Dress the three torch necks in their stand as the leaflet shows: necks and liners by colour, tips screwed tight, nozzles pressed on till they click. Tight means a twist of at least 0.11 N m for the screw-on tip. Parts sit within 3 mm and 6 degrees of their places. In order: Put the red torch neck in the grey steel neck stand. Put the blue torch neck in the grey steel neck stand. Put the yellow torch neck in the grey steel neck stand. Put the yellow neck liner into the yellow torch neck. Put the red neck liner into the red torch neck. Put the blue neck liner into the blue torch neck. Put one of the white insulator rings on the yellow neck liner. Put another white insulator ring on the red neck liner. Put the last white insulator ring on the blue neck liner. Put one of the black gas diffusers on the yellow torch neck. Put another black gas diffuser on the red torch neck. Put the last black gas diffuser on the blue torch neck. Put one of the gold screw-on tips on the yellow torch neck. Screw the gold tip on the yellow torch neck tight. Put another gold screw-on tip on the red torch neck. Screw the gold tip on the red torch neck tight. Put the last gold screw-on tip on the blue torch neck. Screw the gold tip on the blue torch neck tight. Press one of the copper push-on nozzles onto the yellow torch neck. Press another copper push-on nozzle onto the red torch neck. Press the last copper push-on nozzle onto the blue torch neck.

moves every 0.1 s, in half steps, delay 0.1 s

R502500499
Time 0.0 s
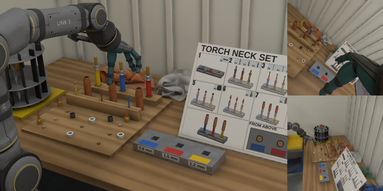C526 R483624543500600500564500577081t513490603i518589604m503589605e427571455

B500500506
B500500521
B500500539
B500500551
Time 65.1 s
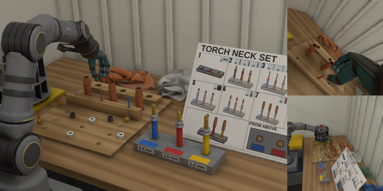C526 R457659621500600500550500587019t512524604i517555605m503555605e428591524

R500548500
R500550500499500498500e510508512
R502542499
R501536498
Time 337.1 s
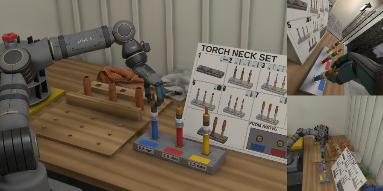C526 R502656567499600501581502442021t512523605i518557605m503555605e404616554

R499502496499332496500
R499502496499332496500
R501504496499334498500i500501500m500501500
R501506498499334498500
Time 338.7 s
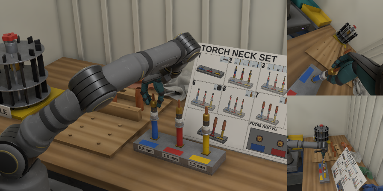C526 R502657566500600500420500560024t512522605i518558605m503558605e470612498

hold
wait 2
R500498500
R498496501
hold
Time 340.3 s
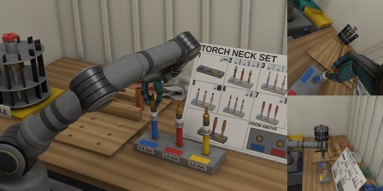C526 R502656566500600500420500560012t512527605i518552605m503551606e470612498

R501500502499546498500t501510497i500498499m500498499e467464472
R501500502500586500500t501513496i499497498m500496499
R498500501500622500500t501510497e399414451
R499500502500646500500i499495498m501495498
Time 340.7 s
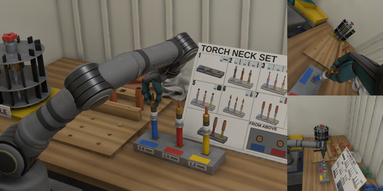C526 R502656566500600500437500578011t512529604i518552605m503551606e463605492

R499500502500660500500t502510497i500494498e335394504
R501500502500666500500t502511497i500493498m501494498
R502502501500668500500
R504504499500668500500t501512496
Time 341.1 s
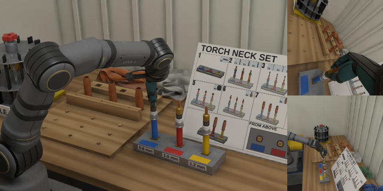C526 R501656567500600499503501600011t512529605i518552605m504551606e445593492

R504504501501668498500e308494674
R506502500501668498500
R507500502501668498500
R507500502499668498500
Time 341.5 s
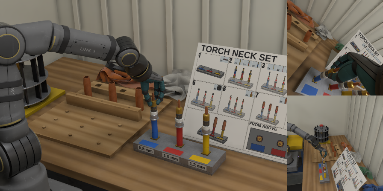C526 R502656567499600500585501553010t512529605i518552605m504551606e410591523

R505504503499668498500
R505506503498668499500
R502506501498668499500
R502506499498668499500
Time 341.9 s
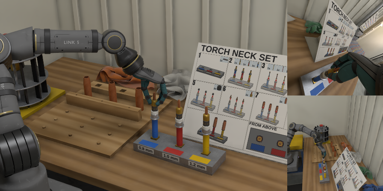C526 R503656567499600501598501479010t512529605i518552605m504551606e402608547

R502504499498668499500
R501502498496652501500e635572543
R499502498496630501500
R499500496497592503500
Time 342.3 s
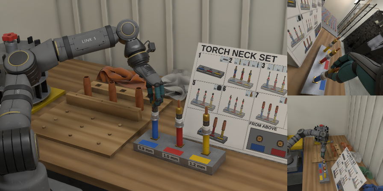C526 R503657567501600501540501408010t512529604i518552605m504551606e421627561

R498500499499554502500
Rt503511496m500494497
hold
hold
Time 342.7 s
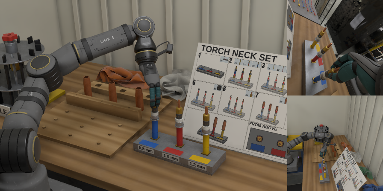C526 R503657567500600500510500401010t512529604i518552605m503551606e428628561

hold
R500498500501496498500t502510497m500496498
R498498499500488494500t501505499i500497499m500498499
R494498500503466482500t500499500i500501500m500501500
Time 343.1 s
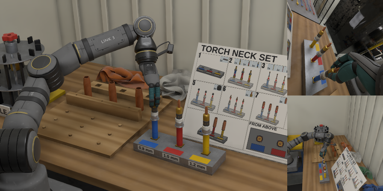C526 R503657567500600500510500400010t513528604i518552605m503550605e427628561

R489498497508442471500t500499500
R486500494514420461500t500498500i500502500m500502500e339492487
R482500488521408455500t500498500i500502500m500502500e322486466
R484502481526400453500t500496500i500504500m500504500
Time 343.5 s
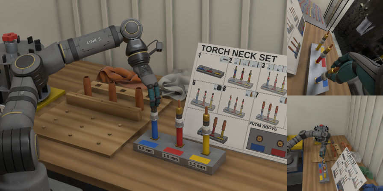C526 R502657567513599507538502408014t513526605i518554605m503552605e407627560

R488502478533398455500t500494500i500507500m500506500
R493504475538398458500
R496508472542404465500i499503500e455350344
R499512473530430475500i499499500m501502500
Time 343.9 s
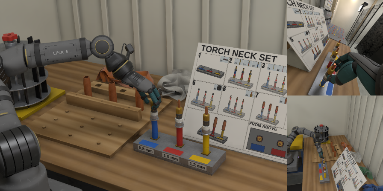C526 R500656566523590536581502441026t513521605i518560605m503558605e389613545

hold
hold
R503504497501496498500
hold
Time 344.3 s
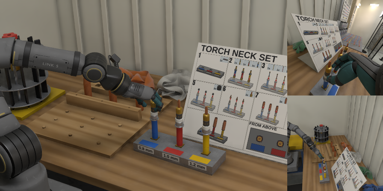C526 R500658563521584550593500462026t513520605i517559605m504559605e390603534

R502500499
hold
Rt500498500i500502500m500495500
Rm500484496
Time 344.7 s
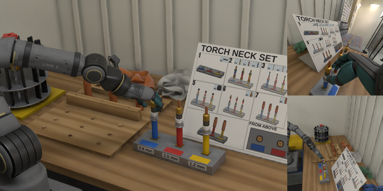C526 R500658563521584550593500462026t513520605i517559605m504558605e390603533

Rt500498500m500482491
Rm500482490
Rm501486489
Rm501490490
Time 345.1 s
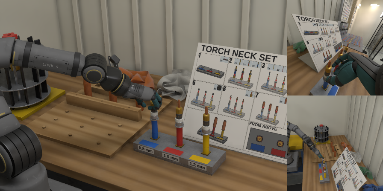C526 R500658563521584550593500462018t512518605i517561605m504537595e390603533

hold
Rm500498497
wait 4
R504502499
hold
hold
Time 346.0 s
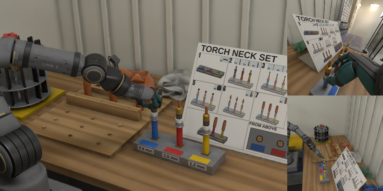C526 R500658563521584550593500462016t512518605i517561605m505532589e390603533

hold
hold
R505500511
R507500519
R511500524
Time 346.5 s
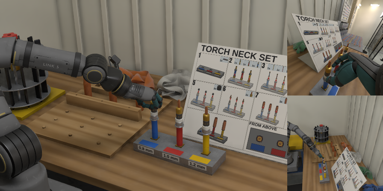C526 R500658563521584550593500462016t512518605i517561605m505532589e390602533

R510500522
R508500514
hold
hold
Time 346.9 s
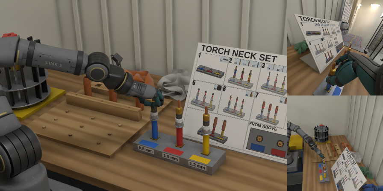C526 R502658567521584550593500462016t512518605i517561605m505532589e392603536

hold
hold
Rt501515500i501491501
Rt503523497i500484497
Ri500483496
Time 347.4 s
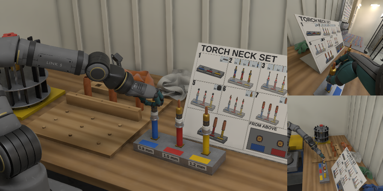C526 R502658567521584550593500462008t513524605i518557606m505532589e392603536

Rt502515496i499481492
Rt503523491i499481492m500500499
Rt504531486i498481492m499499499
Rt503533483
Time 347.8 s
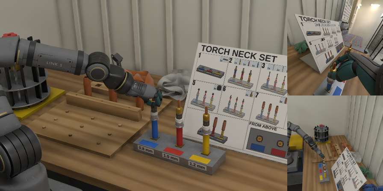C526 R502658567521584550593500462000t515531605i521551605m504532588e392603536

Rt503531484i495482492
Ri496481491m500497500
Rt501529485i498479490m500496499
hold
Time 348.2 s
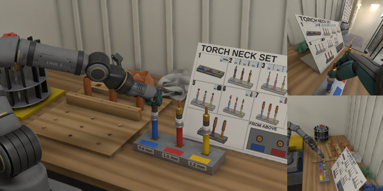C526 R502658567521584550593500462000t517532605i515554605m504531588e392603536

hold
hold
hold
R502496499
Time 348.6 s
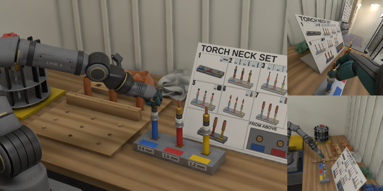C526 R502658567521584550593500462000t517532605i518553605m504531588e392603536

hold
hold
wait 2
R500498500500520500500
R499498502500542500500
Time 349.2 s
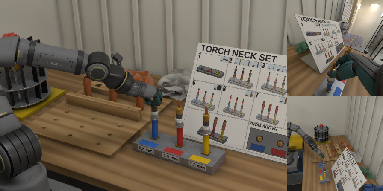C526 R502658567521584550593500462000t517532605i518553605m504531588e392604536

R497498503500560500500
R497500505500570500500
R499502502500572500500
R501502502500574500500
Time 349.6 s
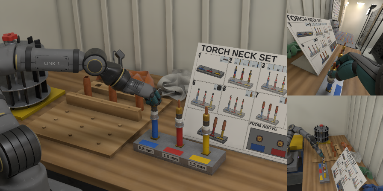C526 R502658567534584543578500437000t517532605i518553605m504531589e386623550

R501502502498574501500
R501500504498574501500
R501500504498574501500
R501500504500574500500
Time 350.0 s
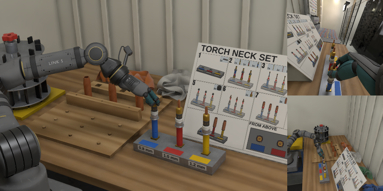C526 R502658567546584529553500415000t517532605i518553605m504531589e389634557

R501500504500574500500
R503500503500574500500
R504500505500574500500
R505500505500574500500
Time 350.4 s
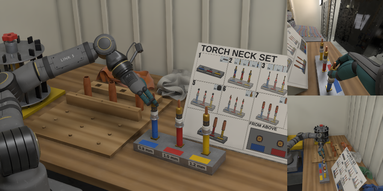C526 R502658567554584507512500401000t516532605i518553605m504531589e402642564

R505500503500574500500e600508516
R505500503501570502500
R504500501501552502500
hold
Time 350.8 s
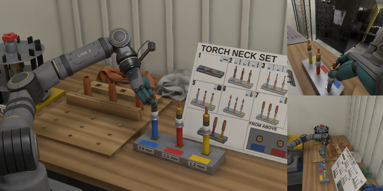C526 R502658567553583486475500403000t516532605i519553605m504531589e417642566

hold
hold
hold
hold
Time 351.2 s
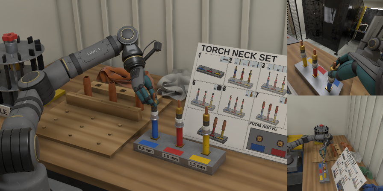C526 R503658567552584482467500406000t515532605i519553605m504532589e419642566

hold
hold
R502502499
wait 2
Rt500513495i499495498m500500499
Rt499484499i500511499m501500499
Rt500484499i499509499
R501500498t501484498i499509498m501498499
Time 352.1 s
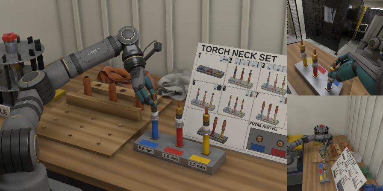C526 R503658567551584482466500406004t515528604i519557605m505532588e419642566

Rt499487499i500506500
Rt499496500i501501501m499500500
Rt499500501i501498501
Ri501497501
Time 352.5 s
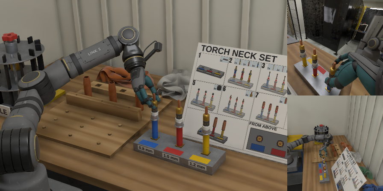C526 R503658567551584482466500406021t514514603i519564605m505531588e419642566

Rt500503501m500501501
Rm500500501
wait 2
Rm500500499
hold
R500498500t498500500i498501500m499516511
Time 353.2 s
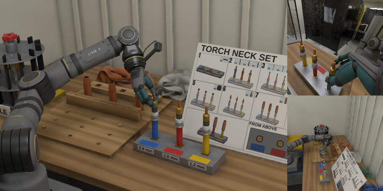C526 R503658567551584482466500406017t514517605i520562605m504531588e419642566

R487494506t498498500i498503500m499527516
R475488509
R474474509m500518507
R480462510m500511503e492468494
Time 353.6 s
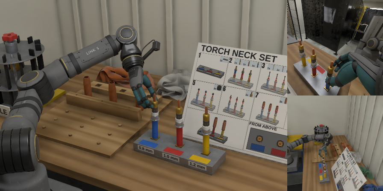C526 R500657568551584482466500406033t513515605i518564605m503558604e417641565

R480456526501490504500t500499500
R473458551502476508500
R459472582502452514500
R448490604501430518500
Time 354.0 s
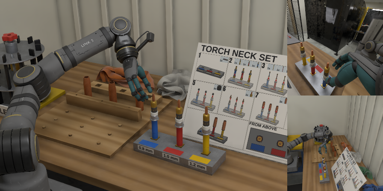C526 R496651575550585487475500403037t513515605i518564605m503564605e415636564

R446506611501410525500
R447514608499398527500
R453516598496392530500
R457518591492388529500e435474477
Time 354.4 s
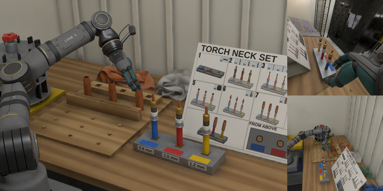C526 R488652590541591507517499401037t513515605i518564605m503564605e408633563

R460518586487388527500
R463518585482386526500
R462518585479386522500
R463518589476386519500
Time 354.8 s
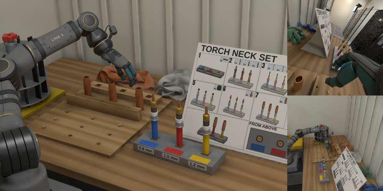C526 R481655605516597518574500433037t513515605i518564605m503564605e398627558

R457522599473386514500
R451524607472390510500
R447526614474400505500e518496505
R447526615478414504500e529510515
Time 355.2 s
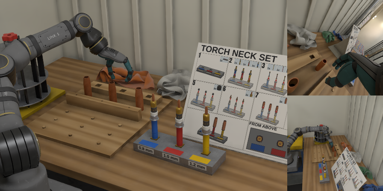C526 R473659621502600508599499485037t513515605i518564605m503564605e398624556

R455524600484434502500
R464520579490454501500
R478512548494474500500
R488506524
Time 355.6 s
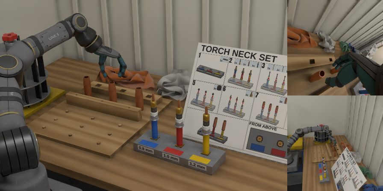C526 R466662634500600500599500515037t513515605i518564605m503564605e403626559

hold
hold
hold
R502500499
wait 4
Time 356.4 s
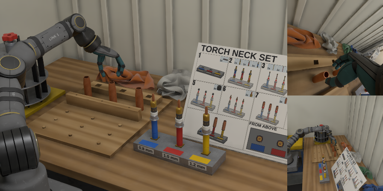C526 R466663635500600500599500517037t513515605i518564605m503564605e403627560

R502524499
R502548499
R502572499
R502578499
R504568499
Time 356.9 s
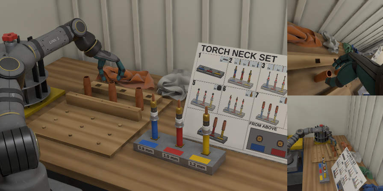C526 R466668635500600500599500517037t513515605i518564605m503564605e402628560

R502554499501498502500
R502534499
hold
R501506498500500500500
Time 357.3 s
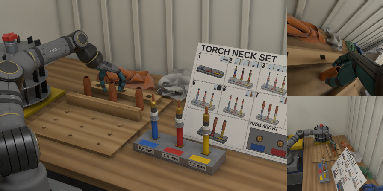C526 R466678635500600500598500518037t513515605i518564605m503564605e401631561

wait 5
R502498499
hold
hold
R502498499t501510500i501495501m500494501
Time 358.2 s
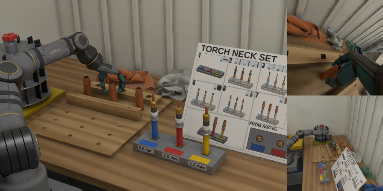C526 R466678635500600500598500517037t513515605i518564605m503564605e400632560

Rm500493500
Rt501510500i501494500m500492499
Rt501511499i500492499m500492498
Rt500513498i500492499m500492498
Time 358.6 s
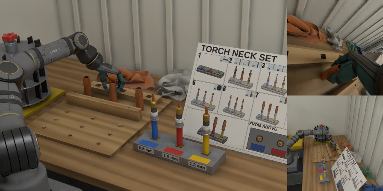C526 R466678635500600500598500517022t514524605i519558606m503557605e400631560

Rt500515497i500493499m500492498
Rt499517496i500492499m500491497
hold
Rt498517496
Rt497517495
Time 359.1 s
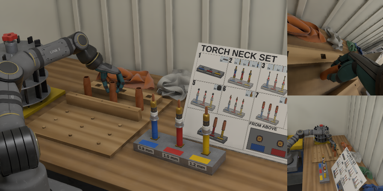C526 R466678635500600500598500518019t513525606i520557606m502556606e400631560

hold
hold
R502484499
R505466496
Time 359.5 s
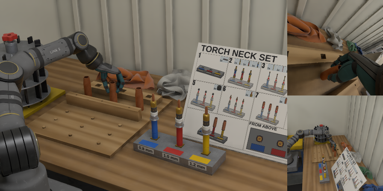C526 R466678635500600500598500517019t511525606i520556606m502556606e401631560

R516442483
R531424462e498464486
R549416438
R564418418
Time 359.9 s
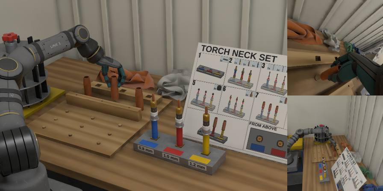C526 R468670633500600500598500518019t510525606i520556606m502557606e401628559

R577424404
R583430396
R586438391
R587442388
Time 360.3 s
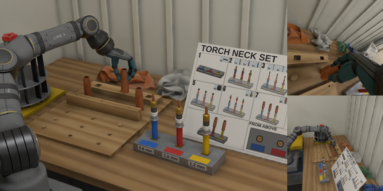C526 R481657617500600500598500518019t510525606i520556606m502557606e401617553

R587446388
R587448388e526452468
R589450388e531456469
R589452388
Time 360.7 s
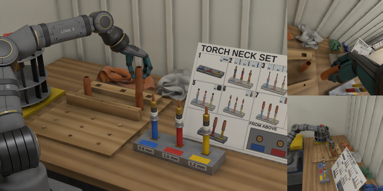C526 R494649600500600500598500518019t510525606i520556606m502557606e404609548

R589454386
R589454386
R591456385
R592458385
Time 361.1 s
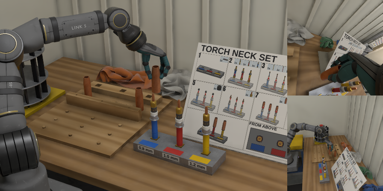C526 R507642583500600500598500518019t510525606i520556606m502557606e411602543

R591460385
R591460385e564476468
R591462385e566482469
R591464385
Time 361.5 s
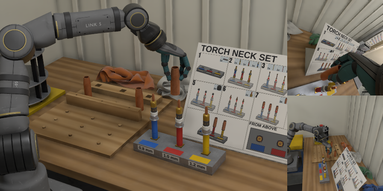C526 R521637566499600500598501518019t510525606i520556606m502557606e421598537

R589470388
R583476394
R568488410
R552498432
